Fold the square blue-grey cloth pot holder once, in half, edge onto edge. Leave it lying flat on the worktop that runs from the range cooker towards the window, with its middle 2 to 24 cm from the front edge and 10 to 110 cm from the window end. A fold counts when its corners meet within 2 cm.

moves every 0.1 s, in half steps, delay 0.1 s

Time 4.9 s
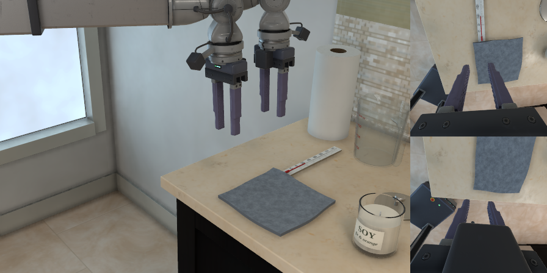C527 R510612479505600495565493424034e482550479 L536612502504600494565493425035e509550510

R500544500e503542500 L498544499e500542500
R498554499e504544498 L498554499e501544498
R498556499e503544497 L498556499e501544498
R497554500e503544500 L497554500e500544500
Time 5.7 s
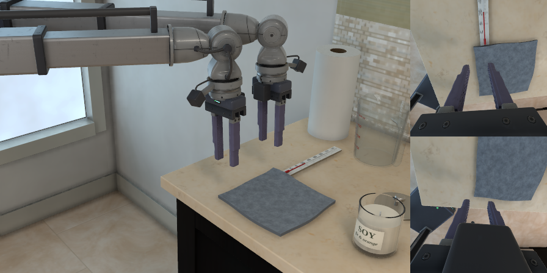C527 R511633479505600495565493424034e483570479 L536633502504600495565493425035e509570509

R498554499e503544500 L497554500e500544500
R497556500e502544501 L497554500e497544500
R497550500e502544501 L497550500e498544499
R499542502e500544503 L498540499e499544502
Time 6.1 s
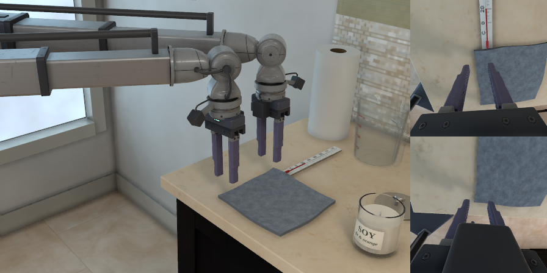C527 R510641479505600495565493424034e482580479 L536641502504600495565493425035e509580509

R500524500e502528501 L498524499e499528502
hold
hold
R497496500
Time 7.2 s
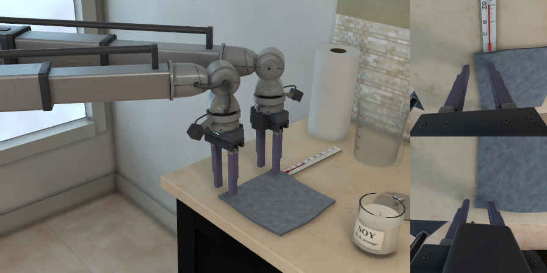C527 R510647479505600495565493424034e482584479 L536647502504600494565493425035e509584510

R498504499 L498504499
R500506500 L497506500
R499506502 L497506500
R497506500 L497506500
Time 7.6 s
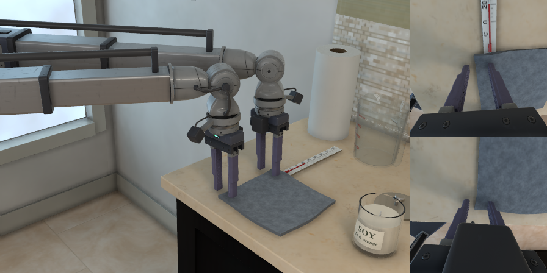C527 R511648479505600495565493424034e483586479 L536648502504600494565493425035e509586510

R497504500 L500504500
R498504499 L500504500
hold
R498500499 L497500500
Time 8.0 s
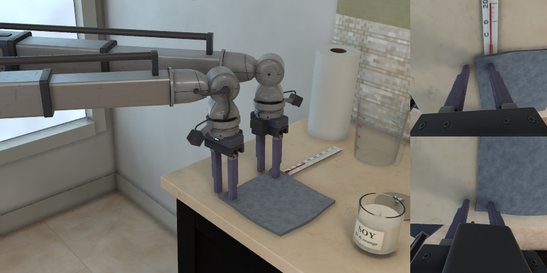C527 R510650479505600495565493424035e482587479 L536650502505600494565493425035e509587510

R500498500 L500498500
hold
hold
hold
hold
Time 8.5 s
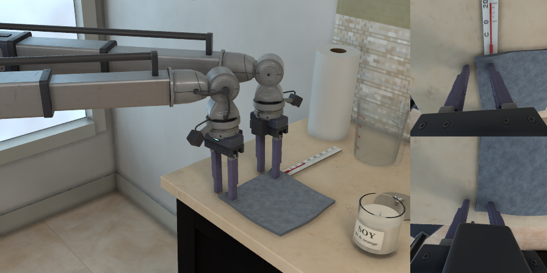C527 R511650479505600494565492424034e482587479 L536650502505600494565492425035e509587510

R500498500500500500465 L500498500500500500465
hold
hold
hold
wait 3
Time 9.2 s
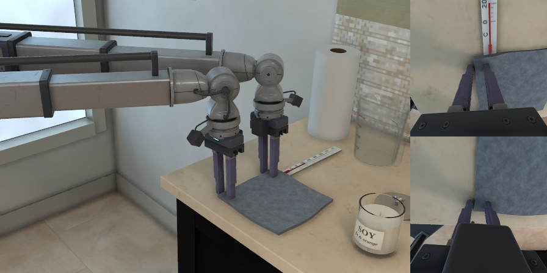C527 R511650479505600494565492424010e482587479 L536650502505600494565492425011e509587510

L499500502
hold
hold
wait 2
R501498498489500491500 L500498500489500491500
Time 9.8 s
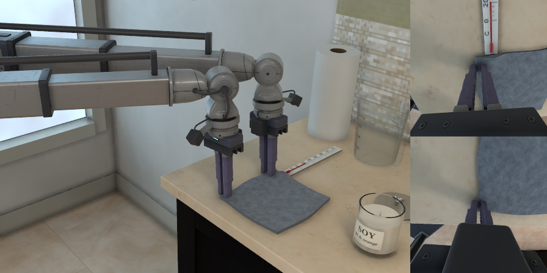C527 R510649479506600494565492424005e482587479 L536649502505600493565492425010e509587510

R504492495477500481500 L503492497480500481500
R506484492472500474500 L508484494473500476500
R513478487472498474500 L514478489472500474500
R515474484473498476500 L516474487473498476500
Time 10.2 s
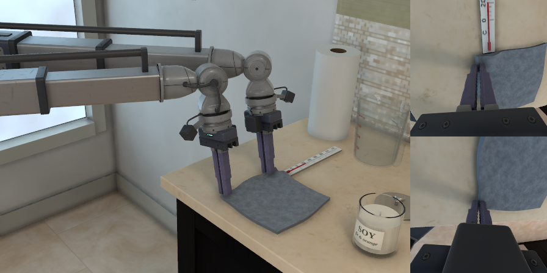C527 R512647478521595476562468428002e474587487 L537647500520595476562468428003e500587518

R514470483477500478500 L515472484477498478500
R506478489486500486500 L508478491486500486500
R501488496494500495500
hold
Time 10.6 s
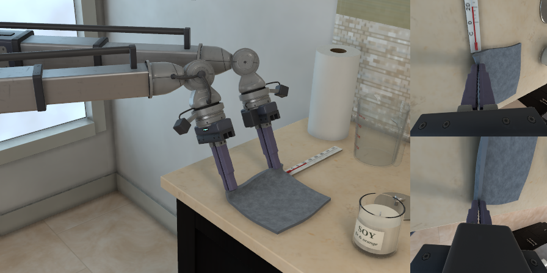C527 R514643475530589466559455433002e470587491 L539643498530589466559455433003e496587522

hold
L498496499
hold
hold
R496498499
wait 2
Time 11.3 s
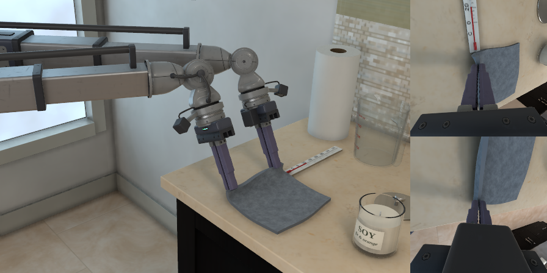C527 R513643475530589466559454433002e470587491 L540643498530589465558454433003e496587522

hold
R507486488492500494500 L508486491494500492500
R518474478485500487500 L516474480486500486500
R524470471483500483500 L525470469481498485500
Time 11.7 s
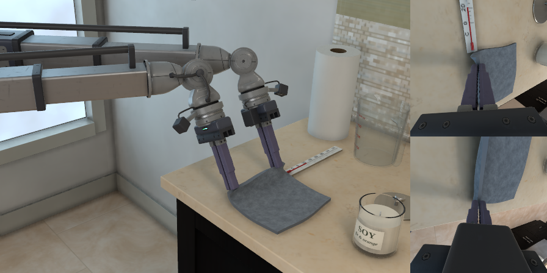C527 R516640472535585460556447437002e470587491 L542640495535585460556447436003e495587523

R529472464484500485500 L530472463483498486500
R533476457489500488500 L535476457487500487500
R534482455492498494500 L537482455492500491500
R532492461 L533492460495498496500
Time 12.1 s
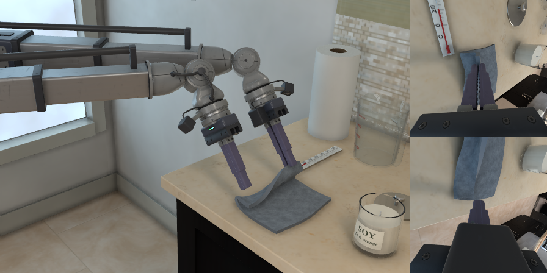C527 R522637464541579454552438441000e472587488 L549637487541579454552439441003e498587519

R518498478 L519496477
hold
hold
R497496500 L497496500
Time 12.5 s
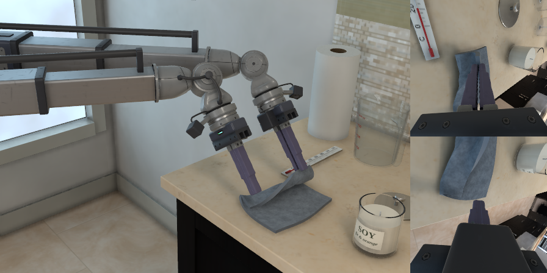C527 R525637462541578454552438442000e474587486 L551637484541578454552438442003e501587517

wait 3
L498494499
R498490499e500492500 L498488499e500492500
R498484499e500486500 L500484500e500486500
R497484500e500488500 L497486500e500488500
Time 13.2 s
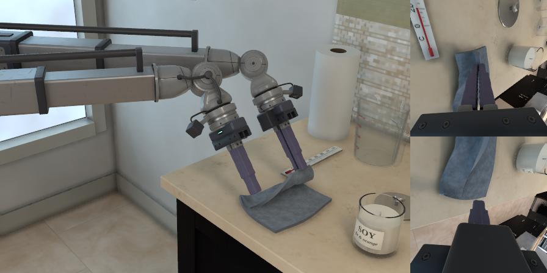C527 R525636461541578454552438442000e474586485 L552636484541578454552438442003e501586516

L497492500
hold
R500498500
hold
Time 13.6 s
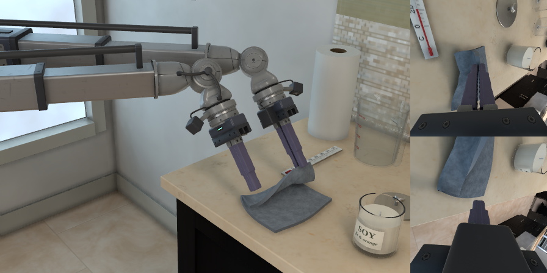C527 R525635462541578454552438442000e474586486 L551635484541578454552438442003e501586517

R498498499500500500535
R498502506506502499500
R499506514511506499500
R499510520516510500500
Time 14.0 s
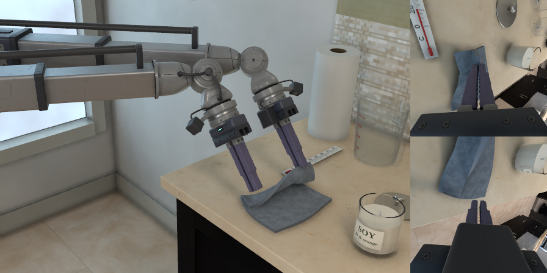C527 R525636463541580456551440438013e475586486 L551635484541578454552438442003e501586517

R498514524518512500500
R499512523518510500500
R498510522516510500500
R499506514511506499500
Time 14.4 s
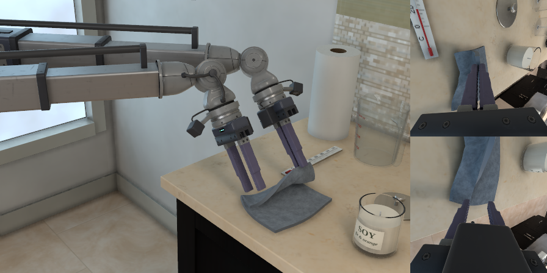C527 R525639468537585464545449426035e477586486 L551635484541578454552438442003e501586517

R499500507506502499500
hold
hold
R500510503511506506500
R502522504523510513500
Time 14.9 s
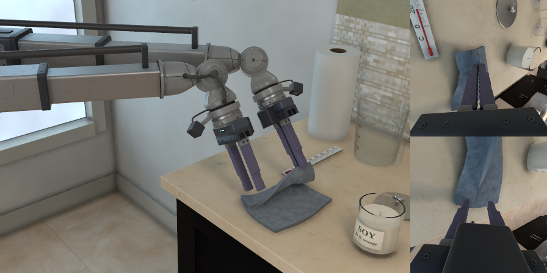C527 R525640469537586465544451425035e478586485 L551635484541578454552438442003e501586517

R502526501527508517500
R500524500528504520500
R498520499528502523500
R498516499527502524500
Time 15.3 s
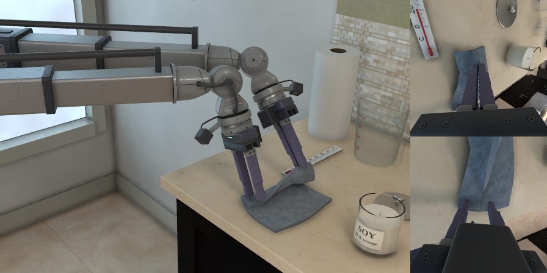C527 R526646469521596484546476414035e487586476 L551635484541578454552438442003e501586517

R497512500524502525500
R497506500522502523500
R499502502518500522500
R498498499512500520500
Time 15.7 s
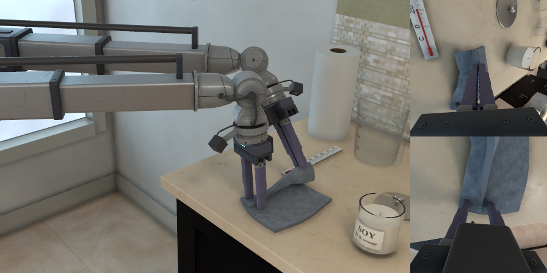C527 R526648469504600500547498412035e498586467 L551635484541578454552438442003e501586517

R498496499505500512500
hold
R497496500
hold
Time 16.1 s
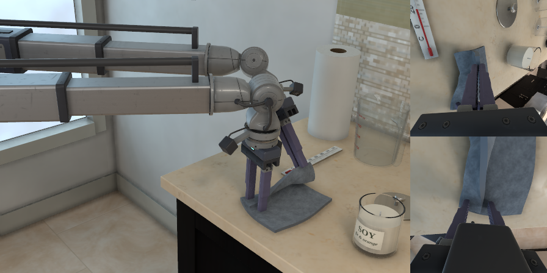C527 R526648469498600503547503412035e501586466 L551635484541578454552438442003e501586517

hold
hold
hold
R499498502 L497498500
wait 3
R498498499500500500465
hold
hold
L500496500
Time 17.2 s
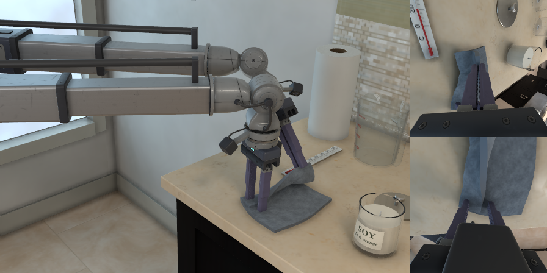C527 R526649469498600503547503412035e502586466 L551635484541578454552438442003e501586517

hold
hold
hold
hold
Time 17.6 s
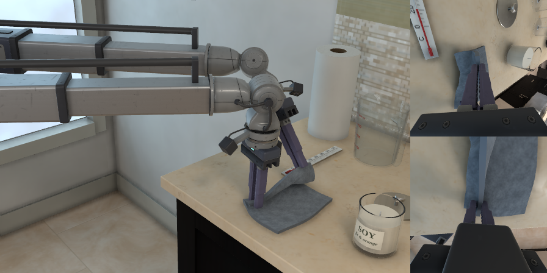C527 R526649469498600503547503412003e502586466 L552635484541578454552438442003e501586517

hold
hold
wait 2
R498498499489498494500
R498496499477496487500
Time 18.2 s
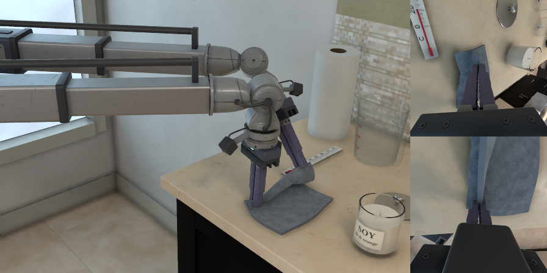C527 R526649469501600498548497412002e501586467 L552635484541578454552438442003e501586517

R497492500473494483500
R498488496471492482500
R498482493468490482500
R498476490468488482500
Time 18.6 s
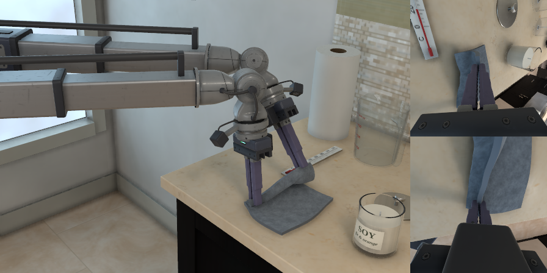C527 R526646468515596477551472419002e493586478 L552635484541578454552438442003e501586517

R498472490471488482500
R497468485472488480500
R498466480474486478500
R498464477475486480500
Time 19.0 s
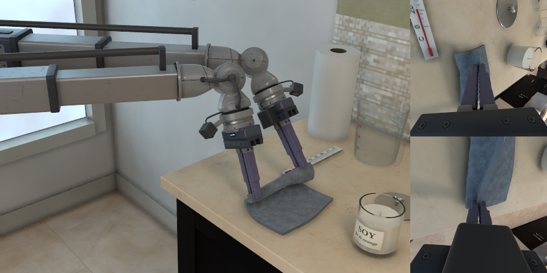C527 R526641465529588462553452430002e483586484 L552635484541578454552438442003e501586517

R498464477478488482500
R497466482481492485500
R496478489488496490500
hold
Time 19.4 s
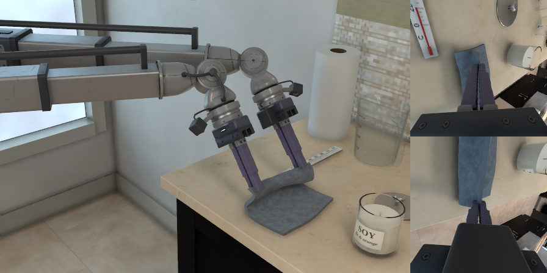C527 R526635462541579453551438441002e476586486 L551635484541578453552438442003e501586516

R495496496
hold
R497498495 L503498503
R507502485503498503500 L512502492504498501500
R519508474506496505500 L522506482507496504500
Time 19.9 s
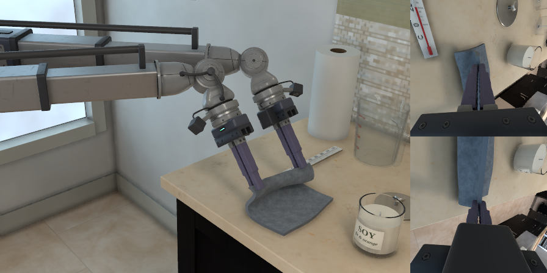C527 R527635461541579454552438441002e476586485 L552636483540579454553439441003e502586515

R524516468510494510500 L529514477509494508500
R524520471513494513500 L528518479512494510500
R520522475514496514500 L524520483515494513500
R515522479516496515500 L519522487517494514500
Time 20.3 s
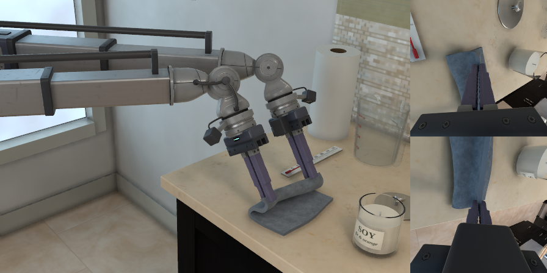C527 R532640455536585463559448438002e485586476 L557640478535586462559448438003e510586506

R507520485516496515500 L512518492517496514500
R503516490514498514500 L508514496514496511500
R499508494 L504506501509498508500
R497502497503500505500
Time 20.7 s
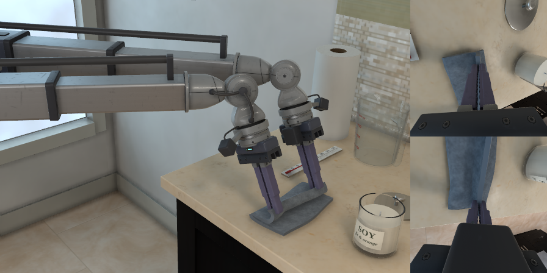C527 R535643453529591471564459435002e491586469 L559643476529591471564459435003e516586500

hold
hold
R495498496500500500525 L502498504501498498525
hold
hold
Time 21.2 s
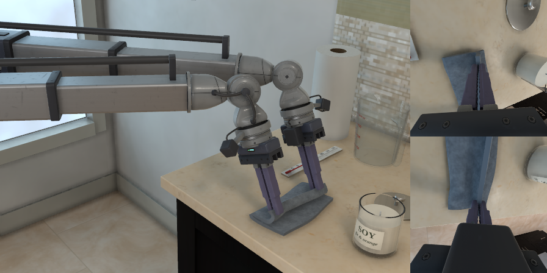C527 R534643453529591472565459436003e491586469 L559643476528591471565460435003e517586499

hold
L497498500500500500500
hold
hold
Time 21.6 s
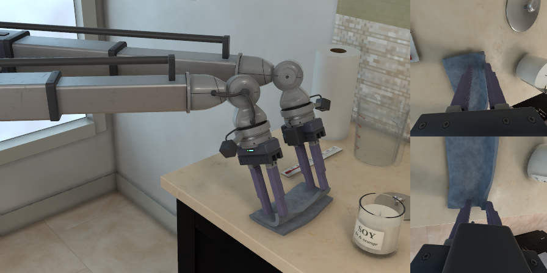C527 R534643453529591472565460435027e491586469 L559643476529592472565460435028e517586499

hold
hold
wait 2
R499494502 L499494502
R499484502e502486501 L499482502e500486500
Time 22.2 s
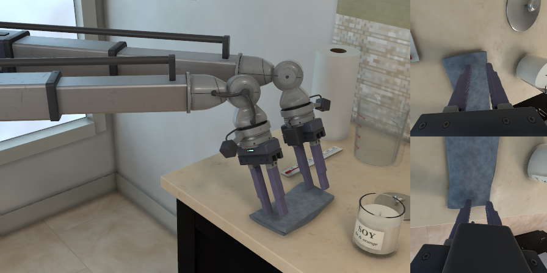C527 R534643453529592472565460435027e491586469 L559643476529591472565460435028e517586499

R497468500e500470500 L497466500e501470498
R497452500e499460502 L497452500e499460502
R497442500e495456503 L498442499e497456503
R497440500e496454505 L498440499e496454505
